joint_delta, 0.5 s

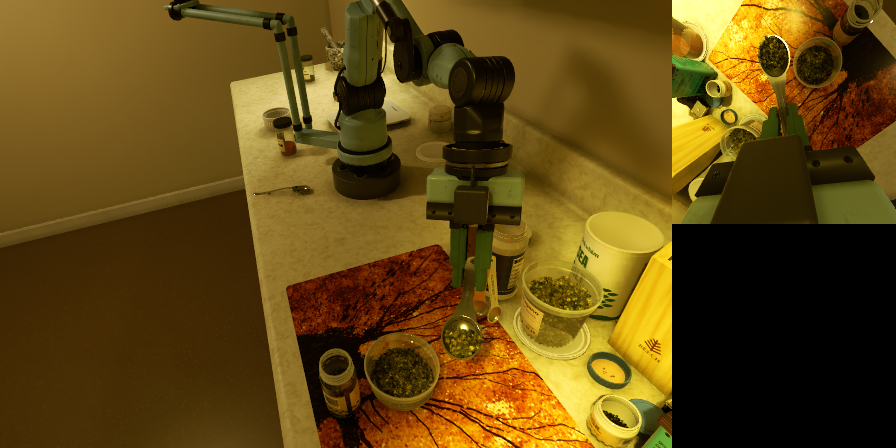R joints -46 17 115 -9 72 40, 346 317 142, 32 12 -94, 15 -99 -8, 14. Camera 681 374 486, -64 -46 -61, -50 86 -12

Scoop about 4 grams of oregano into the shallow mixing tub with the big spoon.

R541588469554624773486
